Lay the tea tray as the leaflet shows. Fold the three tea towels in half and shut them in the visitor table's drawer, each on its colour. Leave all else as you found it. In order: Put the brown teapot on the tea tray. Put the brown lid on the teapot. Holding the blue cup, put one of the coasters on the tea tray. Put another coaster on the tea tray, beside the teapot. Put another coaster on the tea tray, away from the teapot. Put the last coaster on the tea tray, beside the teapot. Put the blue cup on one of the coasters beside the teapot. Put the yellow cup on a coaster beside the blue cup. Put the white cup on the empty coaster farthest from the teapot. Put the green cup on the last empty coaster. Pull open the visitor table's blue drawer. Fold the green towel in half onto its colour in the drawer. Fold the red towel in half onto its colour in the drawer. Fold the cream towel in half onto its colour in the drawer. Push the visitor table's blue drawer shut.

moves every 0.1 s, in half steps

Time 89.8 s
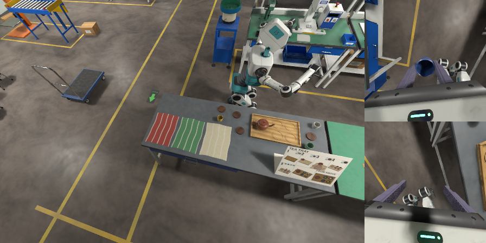C558 R764829531500600501428500431128e707791493 L773827706499600500509500400056e724793751

B506500486
B511500477
R501502498 B516500469
L501500498 B520500461
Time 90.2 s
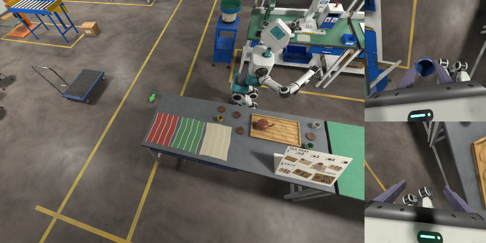C558 R762829525500600501423500436128e702791490 L783827698499600500503500400056e736793747

B524499454
L501500498 B527498447
R499500497 B529498441
B532498436
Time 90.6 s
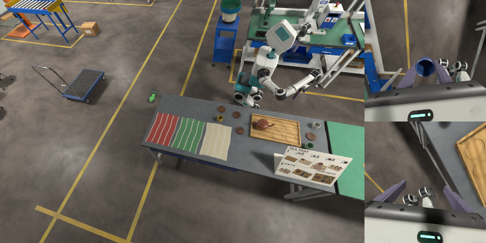C558 R756829509500600501414500449128e692791484 L805827677499600501487500401056e767793732

L501500498 B534498431
B536498427
B538498424
L500498500 B539497422
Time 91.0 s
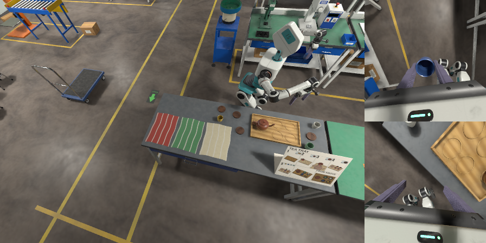C558 R744829489500600501405501469128e675791480 L829827642499600501465500406056e804793704

B540497420
B540497419
B540497420
B539497421
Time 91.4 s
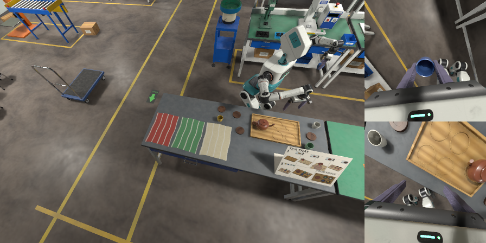C558 R725829471500600501400501494128e657791478 L846827597499600501443500418056e837792664

B538497423
B537497426
B535498430
L500500500 B532498435
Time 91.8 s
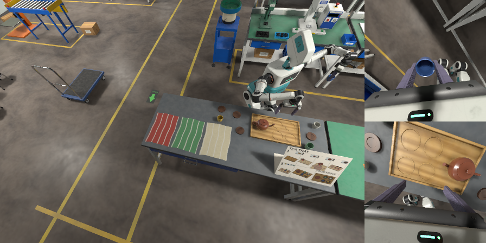C558 R704829458501600501401501517128e640791482 L851827554500600501425501433056e858792621

B530498440
B527499446
B524499453
L501500503 B520499460
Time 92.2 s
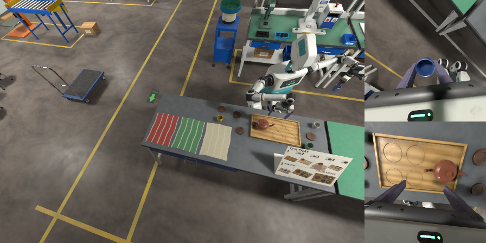C558 R688829452501600501406501534128e628791486 L848827522500600501415501447056e867792587

B516500467
R502500501 B512500475
B508500483
R502500501 L501498503 B504500492
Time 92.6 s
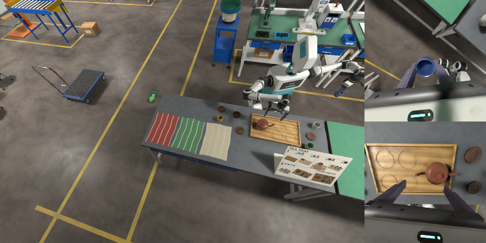C558 R680829451501600501409500541128e623791489 L845828507500600501411501454056e869793570

hold
hold
hold
hold
hold
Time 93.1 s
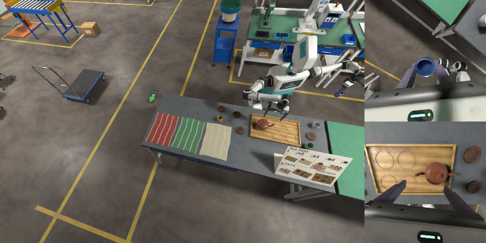C558 R680829451501600501409500541128e623791489 L845827507500600501411500454056e869793570

B501500500
B503500500
B505500500
B506500500
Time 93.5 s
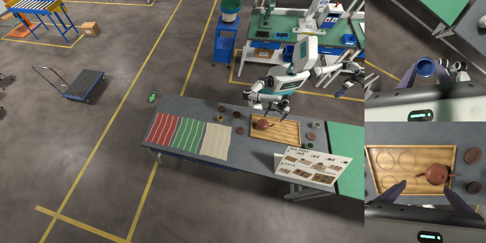C558 R680829449501600501409500541128e623791488 L846827505500600501411500454056e869793568

B507500500
B509500500
B510500500
B510500500
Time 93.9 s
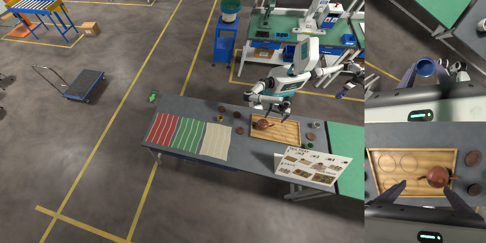C558 R681829445501600501409500541128e624791484 L846827501500600501411500454056e870793565

B509500500
B509500500
B509500500
B508500500
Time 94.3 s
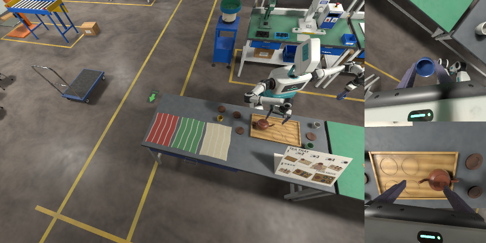C558 R681829441501600501409500541128e624791480 L847827497500600501411500454056e871793561

B506500500
B505500500
hold
B502500500
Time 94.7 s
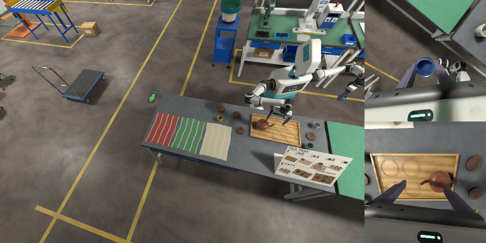C558 R682829440501600501409500541128e625791478 L847827495500600501411500454056e871793558

hold
hold
hold
hold
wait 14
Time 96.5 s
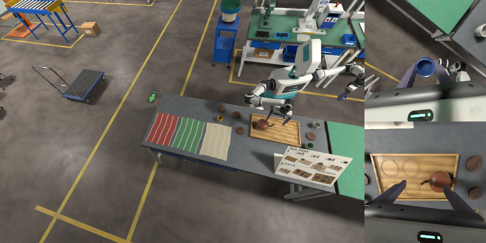C558 R682829439501600501409500541128e625791478 L847827495500600501411500454056e871793558

R512502496
R526504493500500500495e514488491
R546508488500498500500e527472487
R561512483500498500490e539472477
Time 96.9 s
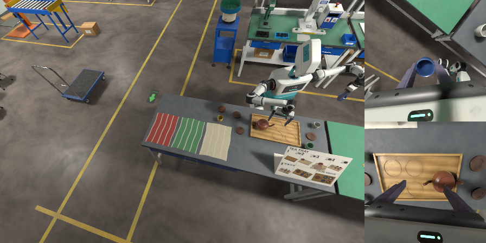C558 R687830438501600501409500541124e628788476 L847827495500600501411500454056e871793558

R571516479500498500500e549482468
R576520477500498500496
R580520478500498500500
R582518479498498499496
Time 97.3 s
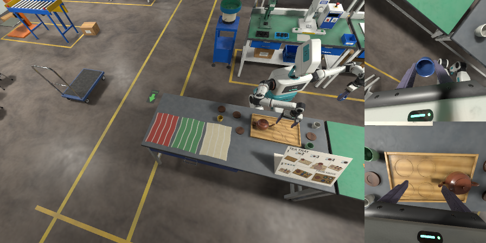C558 R704834433500600502408499540114e641785468 L847827495500600501411500454056e871793558

R584518480498498499500
R583518481498498499500
R585518482
R584518484e575498480
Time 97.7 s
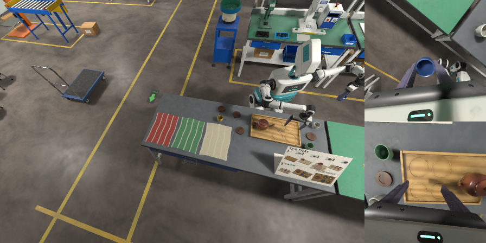C558 R723838429500600501408499538110e658785461 L847827495500600501411500454056e871793558

R586520485e578498484
R587520483499500497496
R585520482
R584518484
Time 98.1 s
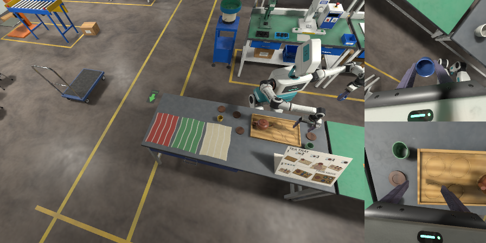C558 R742843425500600501408500538110e676786458 L847827495500600501411500454056e871793558

R586518485500498500505
R584518484
R578520482498500499500
R570520481
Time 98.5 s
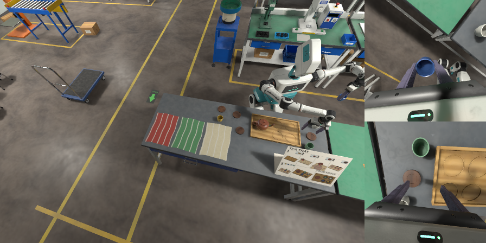C558 R760847422500600502407499538105e698790460 L848827495500600501411500454056e871793558

R556528484
R542534487
R529534488
R521530491
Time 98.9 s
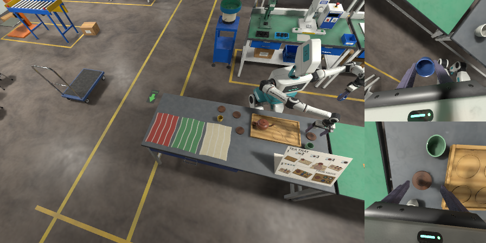C558 R770854419500600502407499538105e712795464 L848827495500600501411500454056e871793558

R513524494
R506516496
hold
R501502498
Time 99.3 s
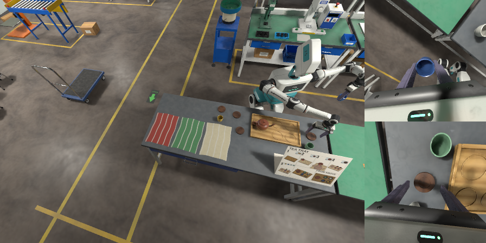C558 R772857418500600501407500538105e715798465 L847827495500600501411500454056e871793558

hold
hold
R500502500
R501506498500500500497
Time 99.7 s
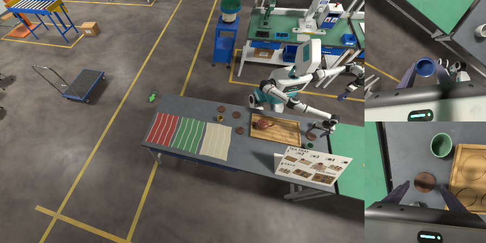C558 R772858418500600501407500538105e715798465 L847827495500600501411500454056e871793558

R501514498500500500507
R500520500500500500504
R500524500
R502526501500500500504
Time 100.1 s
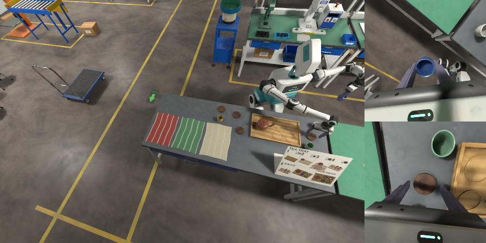C558 R772863418500600501407500538102e714800464 L847827495500600501411500454056e871793558

R502524501
R502520501
R500514500
R498510499
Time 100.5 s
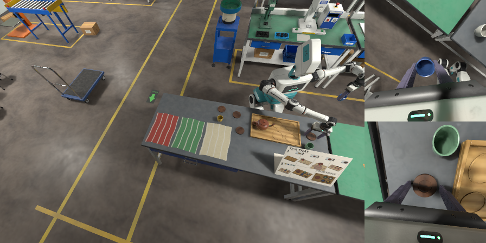C558 R772867418500600501407500538096e714802464 L847827495500600501411500454056e871793558

hold
hold
hold
R500500500500500500470
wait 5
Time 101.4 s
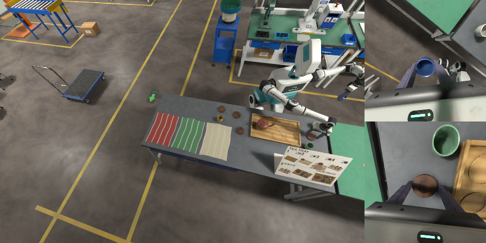C558 R772867418500600501407500538083e714802463 L847827495500600501411500454056e871793558

hold
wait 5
R500494500
R500486500
R499476502
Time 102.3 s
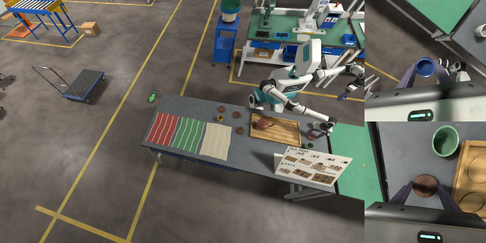C558 R772866418500600501407500538083e714802464 L848827495500600501411500454056e871793558

R499468502
R496464500
R490464498
R474470496
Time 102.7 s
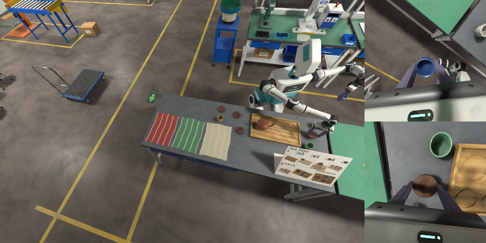C558 R771858418500600501407500538083e713798464 L848827495500600501411500454056e871793558

R457480496
R439488495
R431494496
R425498498
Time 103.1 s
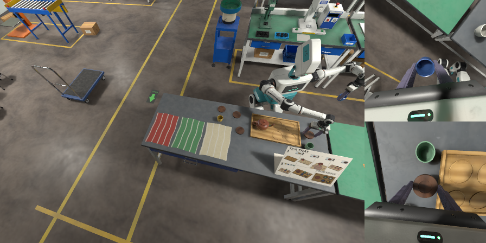C558 R759855417501600500407500538083e697794458 L847827495500600501411500454056e871793558

R422500497
R422498497e423488493
R425496498
R430498498
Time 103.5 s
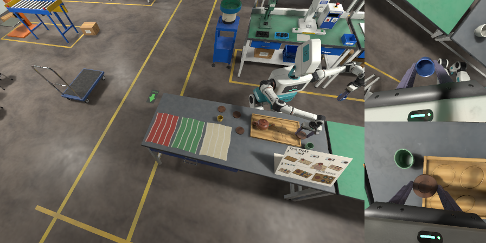C558 R742855416501600501407500538083e679792456 L847827495500600501411500454056e871793558

R431504496
R439508497
R451510500
R466514499
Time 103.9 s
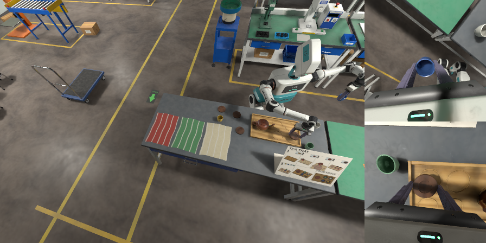C558 R729856416501600501407500538083e667793457 L847827495500600501411500454056e871793558

R479518498
R488520497
R494518498
R498512499
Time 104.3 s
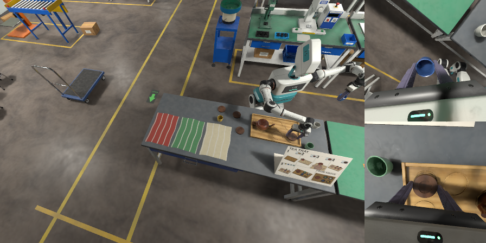C558 R725860415500600501407500538083e664795457 L847827495500600501411500454056e871793558

R500506500
hold
hold
R500500500
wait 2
R500502500
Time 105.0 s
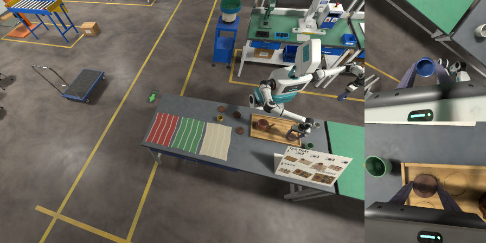C558 R725861415500600501407500538083e664795457 L847827495500600501411500454056e871793558

R501506498
R501508498
R499508497
R498506499
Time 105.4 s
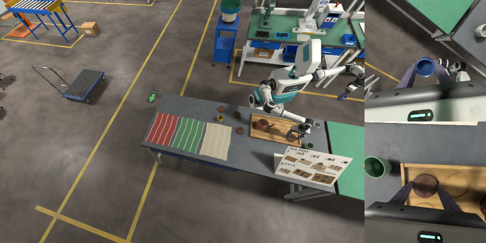C558 R725863415500600501407500538083e664796456 L848827495500600501411500454056e871793558

R498506499
R500506500
R500506500
R500504500
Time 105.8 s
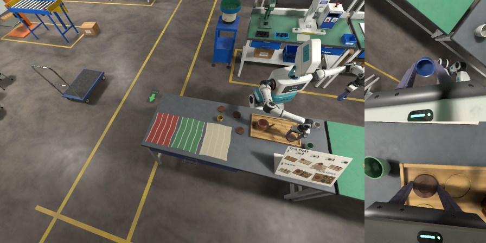C558 R725864415500600501407500538083e664797456 L847827495500600501411500454056e871793558

R500504500
R500508500
R498510499
R500500500
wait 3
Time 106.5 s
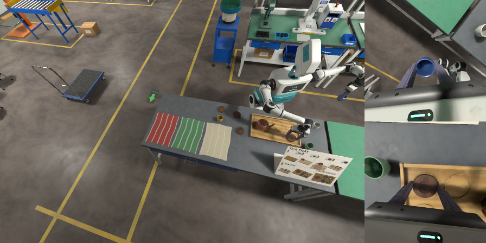C558 R725864415500600501407500538083e664797456 L847827495500600501411500454056e871793558

hold
hold
R501500498500500500514
R501500498500500500510
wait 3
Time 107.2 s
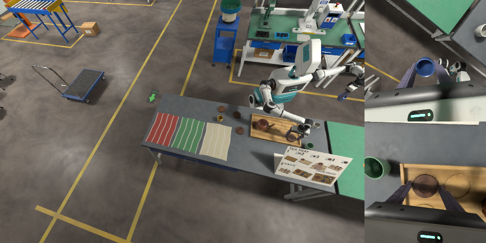C558 R725864415500600501407500538093e664797456 L847827495500600501411500454056e871793558

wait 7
R500494500
R500484500
R499472502
R499464502500500500504
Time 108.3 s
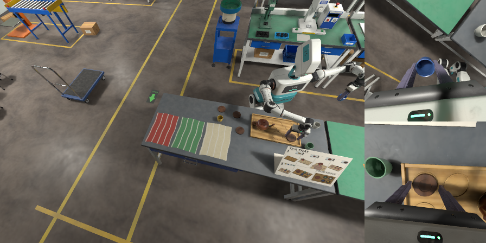C558 R725861415500600501407500538093e664795457 L847827495500600501411500454056e871793558

R499454504
R499444508500500500506
R498434516
R495426524500500500511
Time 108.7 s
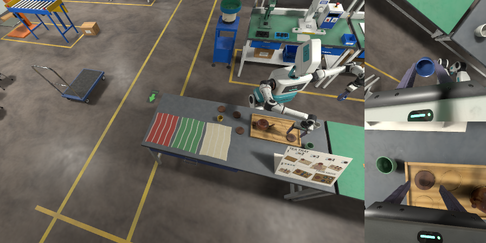C558 R725848417501600501407500538099e664790458 L848827495500600501411500454056e871793558

R490428524
R488434523
R493450519
R498468510
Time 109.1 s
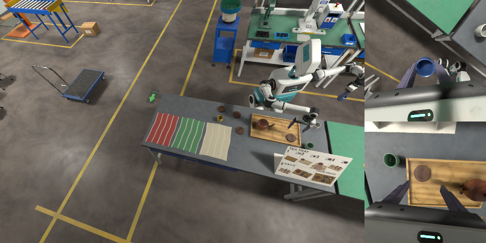C558 R723834422501600500407500538104e662784461 L847827495500600501411500454056e871793558

R500484504
hold
hold
hold
B500500496
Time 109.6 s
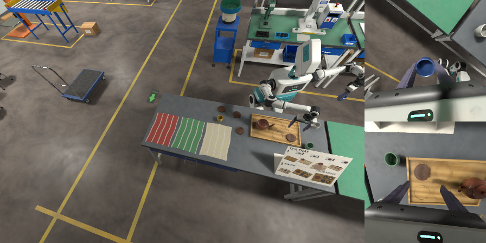C558 R723832422500600501407500538104e662783461 L847827495500600501411500454056e871793558

B500500486
B500500471
B500500456
R496500499 L499500497 B500500444
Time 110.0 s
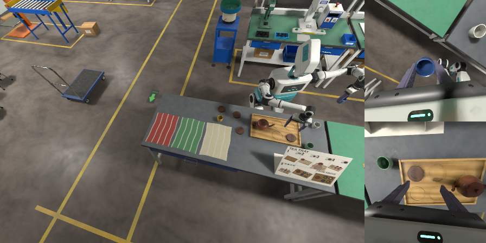C558 R712832424500600501411500545104e655783467 L842827486500600501408500462056e871793547

B500500436
L498498499 B500500432
B500500431
B500500434
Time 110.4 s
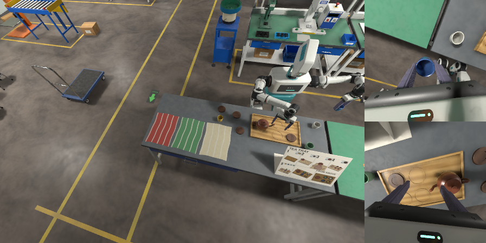C558 R685832431501600501422500563104e638783486 L826827465500600501402501482056e866792519

B500500441
B500500451
B500500463
R502500501 B500500478
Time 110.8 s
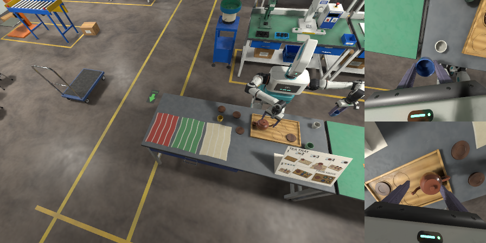C558 R666832440501600500433500574104e628783501 L810827452501600501400501497056e859792498

L502500501
R503500499 L504502501
hold
hold
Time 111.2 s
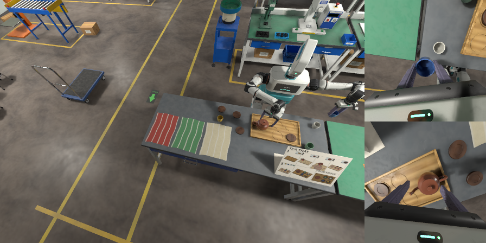C558 R666832441501600501434500575104e628783503 L810827451500600501400500499056e859793497

hold
R489500500
R475502499500502500500
R454506497500506500500
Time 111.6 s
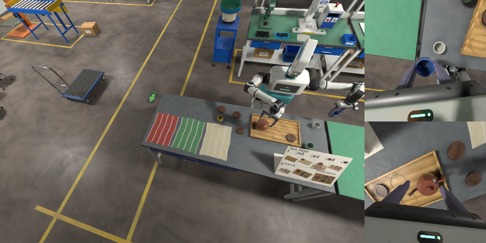C558 R663832441501600501434500575104e627783503 L810827451500600501400500499056e859793497

R437506496500506500500
R425504498500506500500
R419504498500508500500
R418502500500508500500
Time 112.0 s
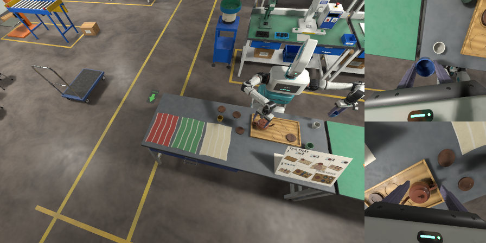C558 R647833440501600501439500579104e621786507 L810827451500600501400500499056e859793497

R418500502499508502500
R420508500499508502500
R425516498500506500500
R432522499500504500500
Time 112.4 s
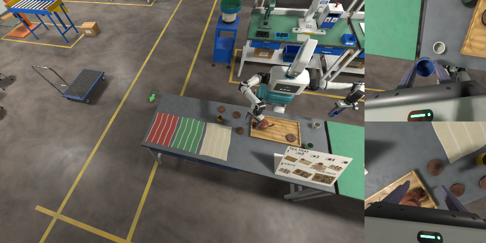C558 R629835440501600500443500582104e617788510 L810827451500600501400500499056e859793497

R442526499499504502500
R451530498
R460536499
R467540497
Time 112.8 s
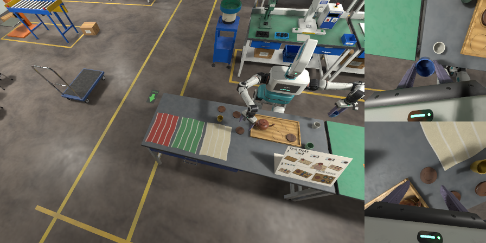C558 R618842440501600500444500583104e615791512 L810827451500600501400500499056e859793497

R475544499
R487544499
R493542501e491512505
R496538500e493510506
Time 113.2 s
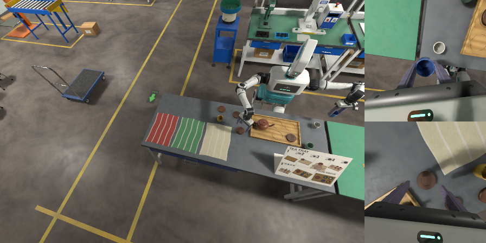C558 R614852440500600500444500583104e613795513 L810827451500600501400500499056e859793497

R498534499e495512502
R500528500
R498518499
R498508499
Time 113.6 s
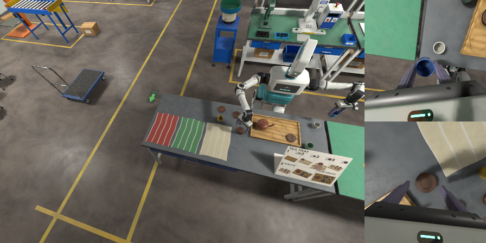C558 R614858440500600500444500583104e612798513 L810827451500600501400500499056e859793497

hold
hold
R500504500
R499510502500500500496
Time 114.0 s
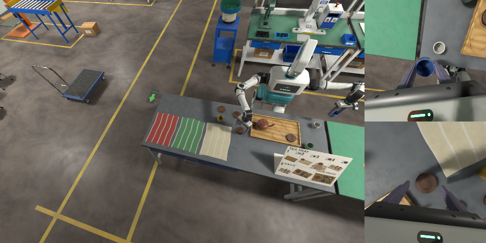C558 R614859440500600500444500583104e612798513 L810827451500600501400500499056e859793497

R501520503
R501526503500500500493
R501528503
R501526503
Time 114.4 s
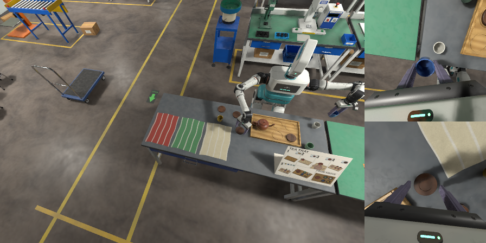C558 R614864440500600500444500583097e611800514 L810827451500600501400500499056e859793497

R499522502
R499514502
R500506500
hold
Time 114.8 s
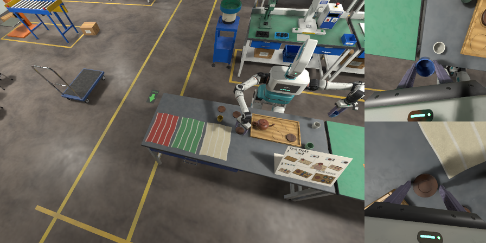C558 R614867440500600500444500583097e610802514 L810827451500600501400500499056e859793497

hold
R500500500500500500469
hold
hold
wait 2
